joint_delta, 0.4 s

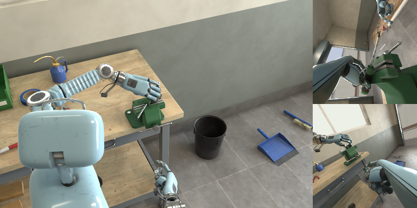R joints 43 31 -68 108 52 -22 66, 345 205 13, -60 65 -46, 76 65 -8, 0, tips 34 119 86, 32 166 127, 6 63 69, -10 58 63, -22 57 56. L joints -16 79 26 87 119 -48 -95, 479 533 148, 50 41 -76, -64 77 0, 25, tips 17 -70 128, 24 -112 128, 7 -111 128, -11 -105 122, -28 -108 106. Torso joints 421. Camera 43 -554 1116, 30 69 -66, 92 -40 -1

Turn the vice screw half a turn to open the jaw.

R500499500500500500500500t500500499i500501500m500500500r500500501l501500500 L500500500499500499500506t500504499i500496500m500496500r500496500l500496500
